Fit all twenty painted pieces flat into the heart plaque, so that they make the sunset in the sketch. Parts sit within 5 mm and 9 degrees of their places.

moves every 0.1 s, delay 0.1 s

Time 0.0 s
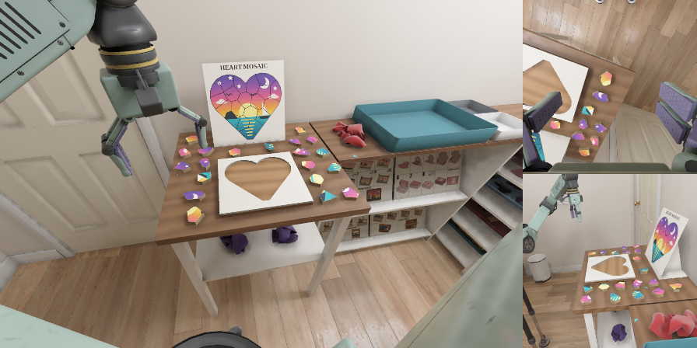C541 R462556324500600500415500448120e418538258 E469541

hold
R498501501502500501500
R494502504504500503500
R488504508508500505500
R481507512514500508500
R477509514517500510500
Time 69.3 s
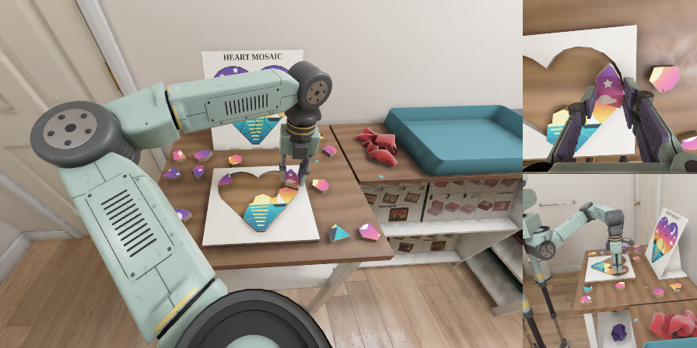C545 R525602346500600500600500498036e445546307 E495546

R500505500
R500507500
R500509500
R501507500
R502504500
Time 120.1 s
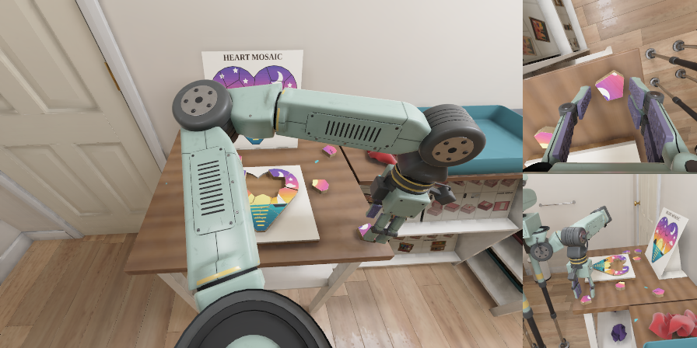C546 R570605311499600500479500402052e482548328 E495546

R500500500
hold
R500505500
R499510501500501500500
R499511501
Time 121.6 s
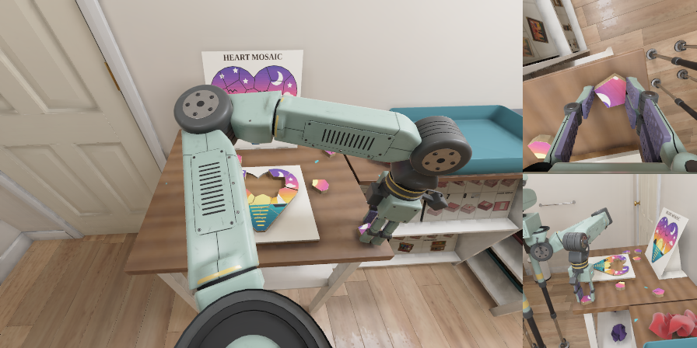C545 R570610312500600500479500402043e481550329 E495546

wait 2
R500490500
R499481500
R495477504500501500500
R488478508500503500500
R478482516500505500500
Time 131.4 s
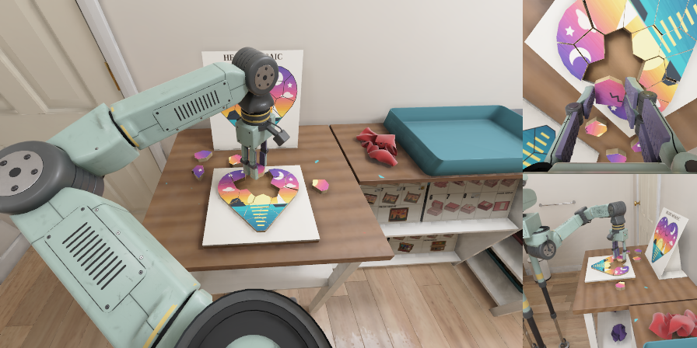C545 R499597350500600501435501424041e431554295 E495546

R481509489499512500500e489498479
R491510495499506500500
R497508499
R500505500
hold
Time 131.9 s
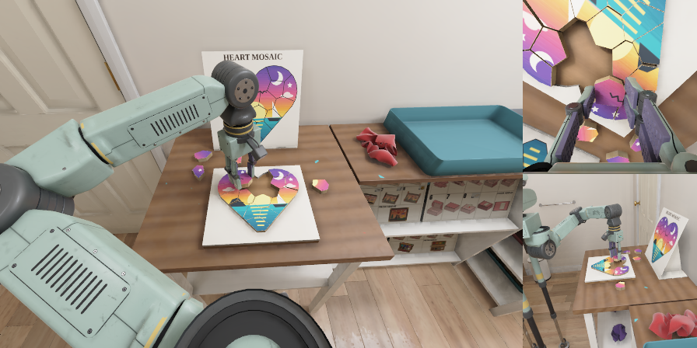C546 R492601345500600500423500436041e426555285 E495546

hold
R500501500
R500503500500499500500
R499504500
R499505500
R500506500
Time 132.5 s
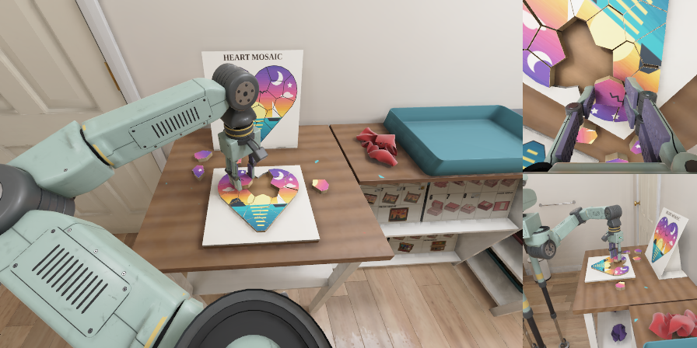C545 R492603345500600500424500435041e425555285 E495546

R500506500
R499504500
R497503499500501500500
hold
R499501500
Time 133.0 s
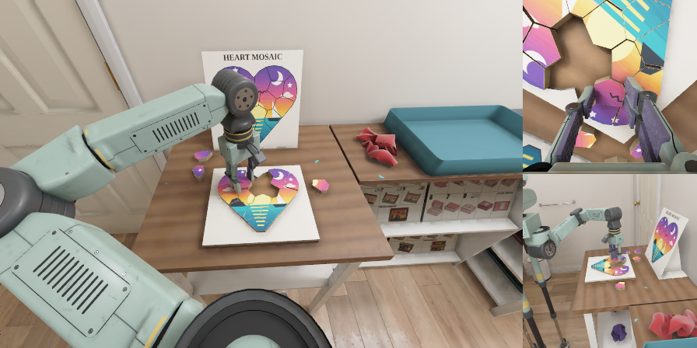C545 R491605345500600500424500435041e425557285 E495546

hold
hold
R499500500500500500514
R499500500500500500505
hold
hold
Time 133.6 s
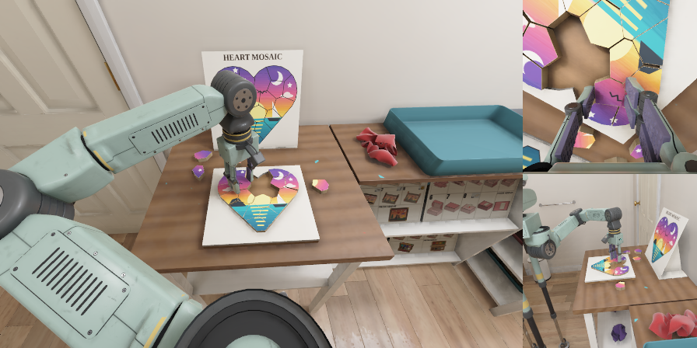C545 R491605345500600500424500436045e425557285 E495546

R501499500
R501493500
R500486500500499500500
R497487501500495500500
R493493503500490500503
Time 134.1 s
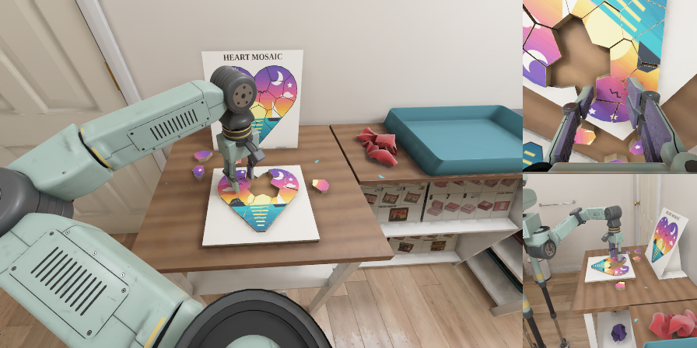C545 R491602345500600500424500435046e425555285 E495546

R487498506500480500500
R482500508500471500500
R476500510500463500500
R474500512500458500500
R473500512500456500500
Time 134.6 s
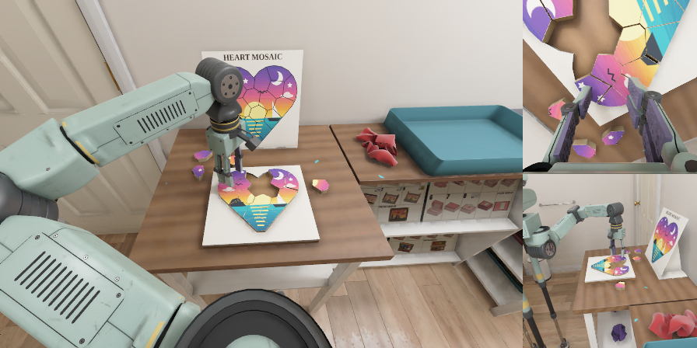C545 R483601349500600500459500409049e424552281 E495546

R473500512500457501500
R472500513501456501500
R472500513501455501500
R472500512500456500500e498503498
R473500512500456500500e498506501
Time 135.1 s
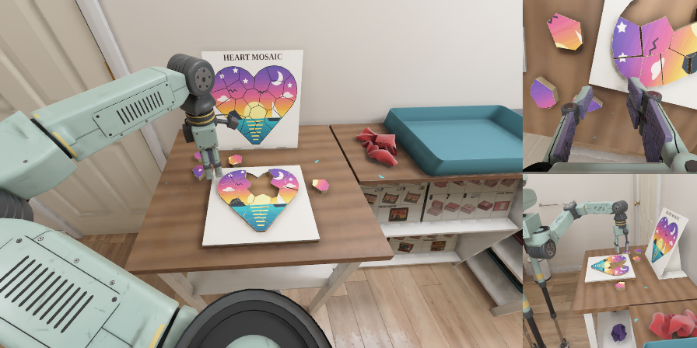C545 R468601355500600500539500408049e425546276 E495546

R476503511500460501500
R479506509501466501500
R486510506501477501500
R491512504500486500500
R496508502500494500500
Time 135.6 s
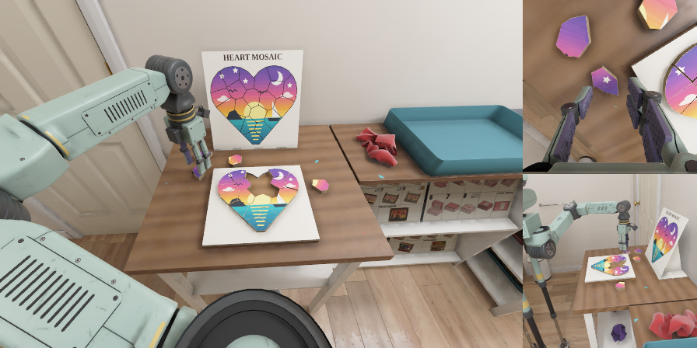C545 R456603360500600500588500453049e424547276 E495546

hold
hold
hold
R500505501500499500500
R500510502500498500500
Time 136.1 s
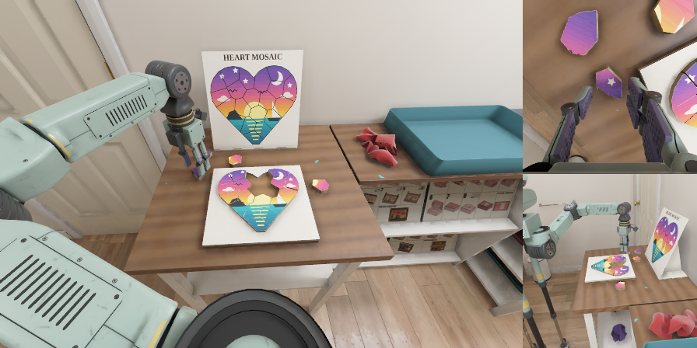C545 R454605361500600500591500458049e424548276 E495546

R500511502
R500509501
R500505500
hold
hold
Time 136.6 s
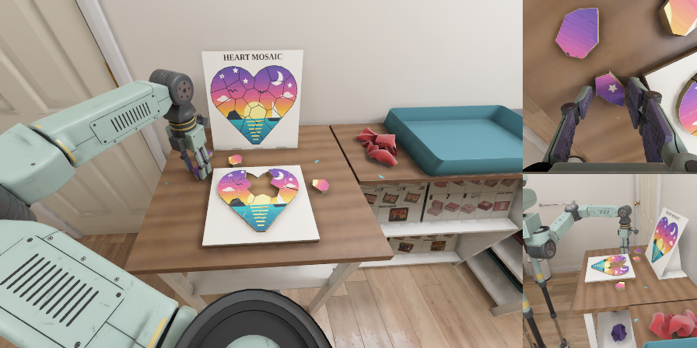C545 R454610361500600500591500460049e423550277 E495546

R501500500500500500487
hold
R500500500
hold
hold
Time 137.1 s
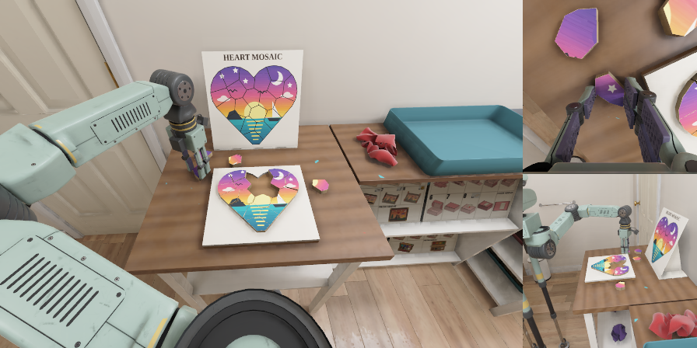C545 R455610361500600500591500460040e423550277 E495546

hold
R500500500500499500495
hold
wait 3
R500490500
R501481500500501500500
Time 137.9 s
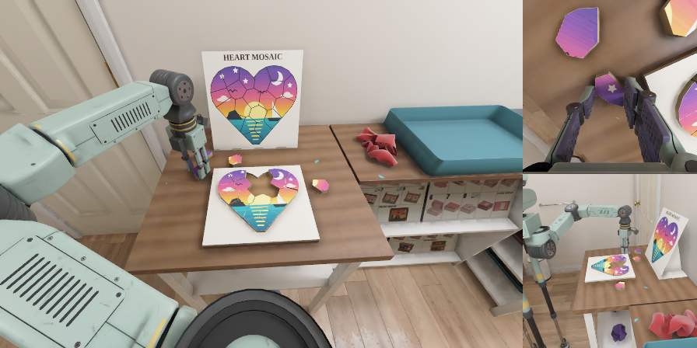C545 R455610361500600500592500460039e424550277 E495546

R503477499500505500500
R506479499500511500500
R511482498500521500500
R516487496500531500500
R521493495500539500500
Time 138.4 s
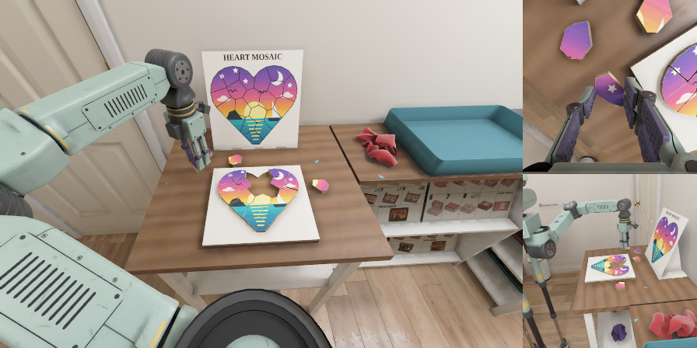C545 R458598361500600500580500439039e425546277 E495546

R523498495500543500500
R524501495499545500500
R525501494499546500500
R525500495500546500500
R524500495500546500500
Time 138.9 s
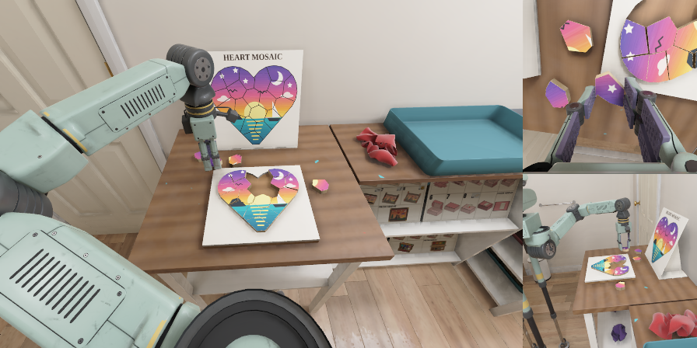C545 R470597358500600500517500402039e425550281 E495546

R525500495499545499500
R525500494499545500500
R524500495500546500500e505499509
R524500494500547500500e506495508
R525500494499546499500e506501511
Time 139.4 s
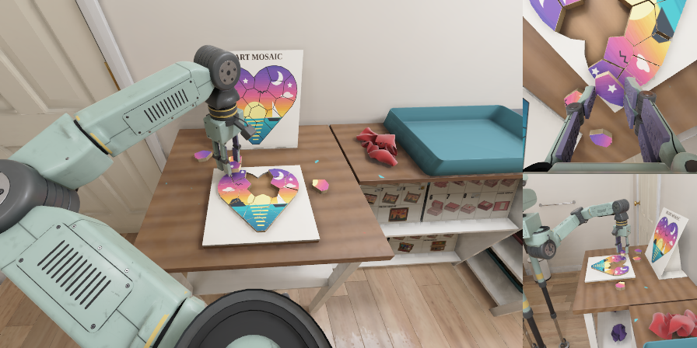C546 R483598355499600501436500424039e427554287 E495546

R525501495499545499500
R522500496500540500500e507499511
R518500496500534500500e506491505
R513504496500525500500e503498504
R508509498500516499500e501506504
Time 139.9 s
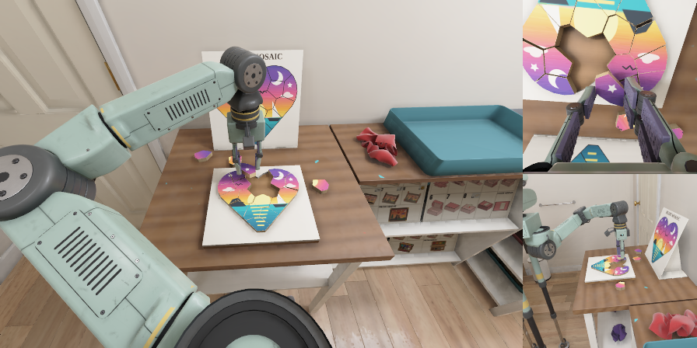C545 R496598353500600500400500492039e430553293 E495546

R503510500500507499500
R501508500500502500500
R500505499
hold
R500500500
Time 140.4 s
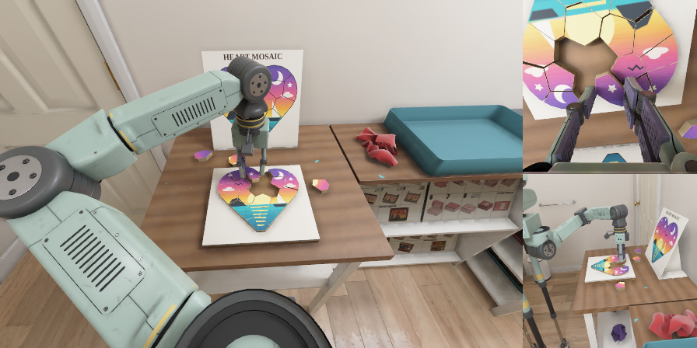C545 R498602352500600500400500507039e430555294 E495546

hold
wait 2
R499501501500501500500
R499503501
R500505500
R500506499
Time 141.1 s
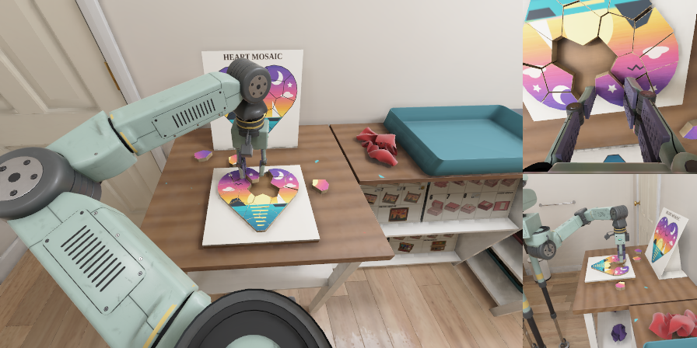C545 R498602352500600500400500507039e430556294 E495546

R500506500
R499505502
R497503503
hold
R499501501
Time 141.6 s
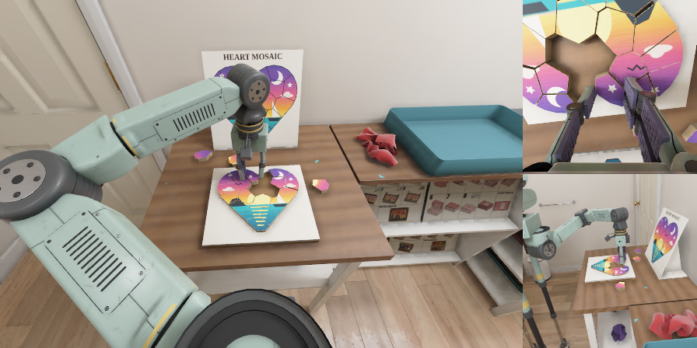C546 R497605353500600500400500507039e430557294 E495546

hold
hold
hold
R500500500500500500515
R500500500500500500505
hold
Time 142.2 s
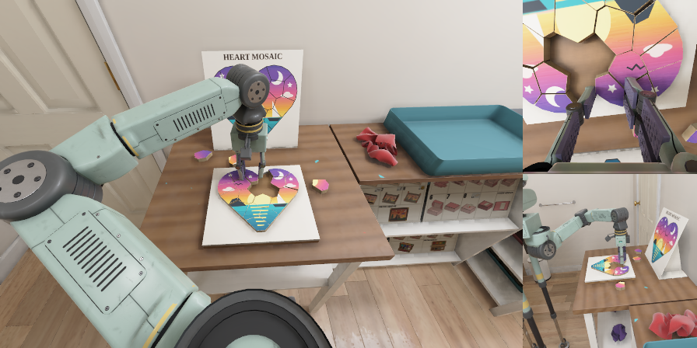C545 R497605353500600500400500507042e430557294 E495546

hold
R500496500
R500488500
R498486503
R495491508
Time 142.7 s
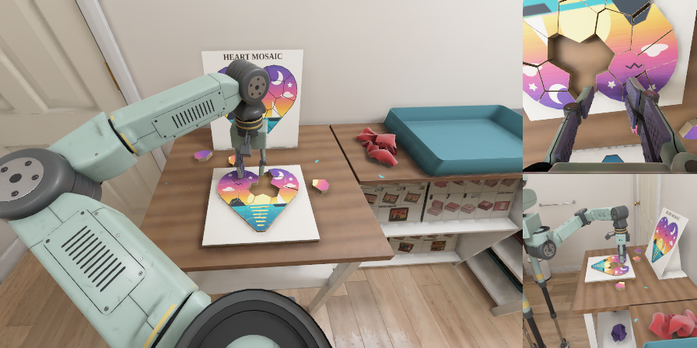C545 R497602353500600500400500507044e430556294 E495546

R489497519500499500506
R482499530
R477501538500499500500
R475505540
R478509535501499501500
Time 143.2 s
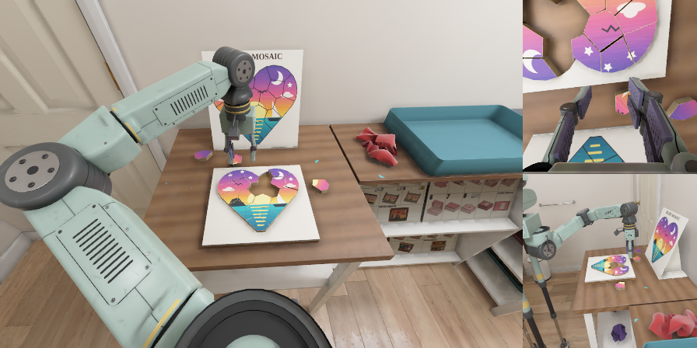C545 R488601368501600500400501506050e432556297 E495546

R486512523501499501500
R493511512
R497506505
hold
hold
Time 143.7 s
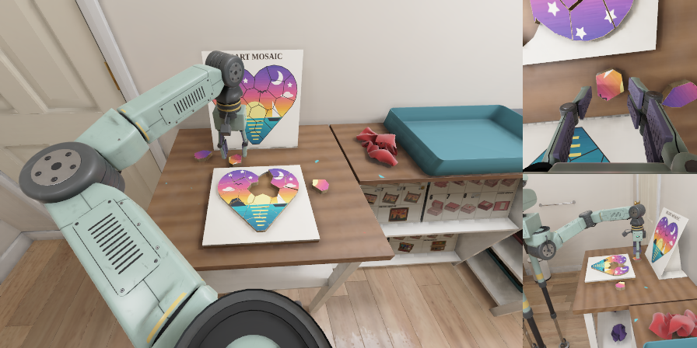C546 R482605376500600500400500505050e434559301 E495546

hold
hold
R499505501500497500500
R499510502500495500500
R500511502
R501509501
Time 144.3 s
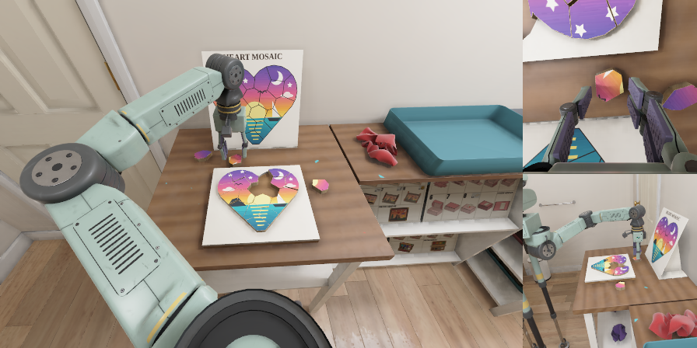C545 R482607377500600500400500501050e434560301 E495546

R500506500
hold
hold
R500500500500500500486
hold
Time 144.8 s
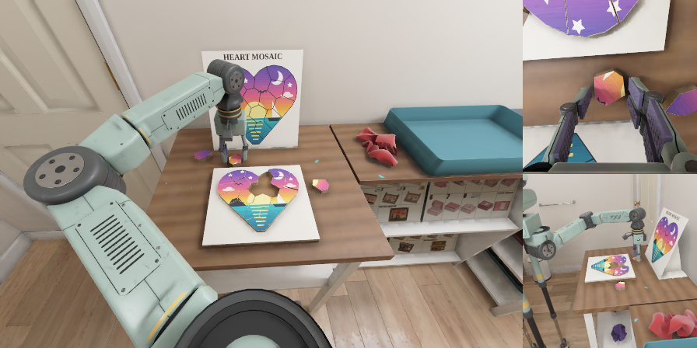C545 R482610377500600500400500501050e434561302 E495546

hold
hold
hold
hold
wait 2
R500490500
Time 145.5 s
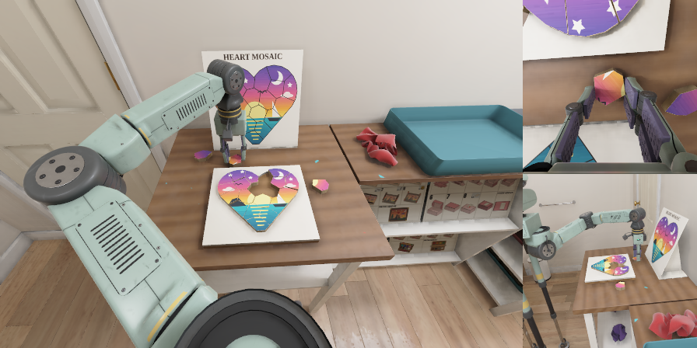C545 R482610377500600500400500501040e434561302 E495546

R501481499500499500500
R504477494500496500500
R509478487500491500500
R518481475500482500500
R527486464500474500500
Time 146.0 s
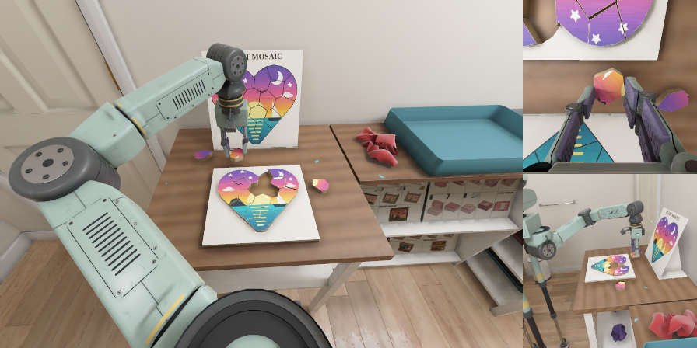C545 R485600373500600501400500490040e434557300 E495546

R534492453500467499500
R537498448499463499500
R535500450499465499500e500478487
R530501458499470499500
R522505470499478499500e501496498
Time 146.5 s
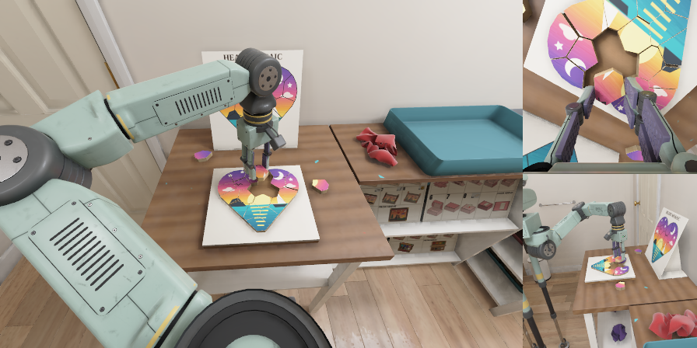C545 R503598348499600501424500434040e433547293 E495546

R513510482499487499500e498512505
R506511492499494499500e497514505
R502508498
hold
R500501500
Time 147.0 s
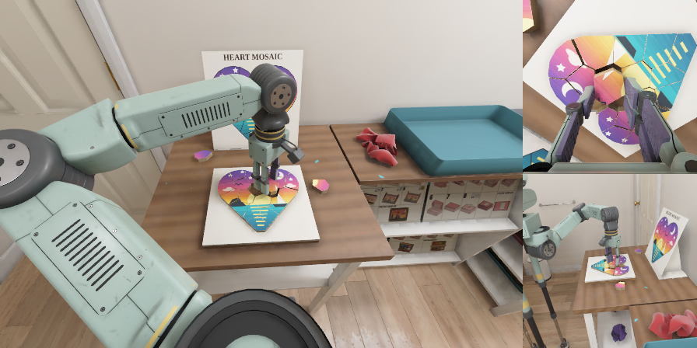C545 R508601341500600500437500422040e432548293 E495546

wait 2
R500501500
R500502500500501500500
R500504500
R500505500
R500506500
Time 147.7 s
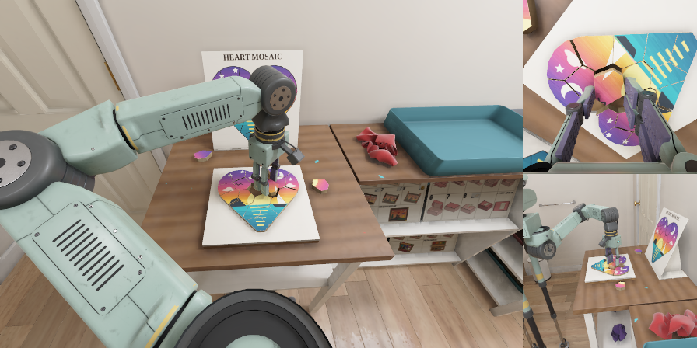C545 R508602341500600500436500423040e432549293 E495546

R501506500
R502504499
R503502498
R503501498
hold
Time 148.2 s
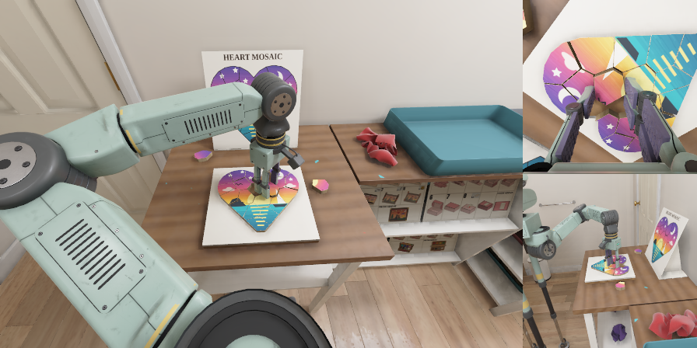C545 R509605341500600500436500423040e432550294 E495546

hold
R500501500500500500515
R500501500500500500506
R500500500
hold
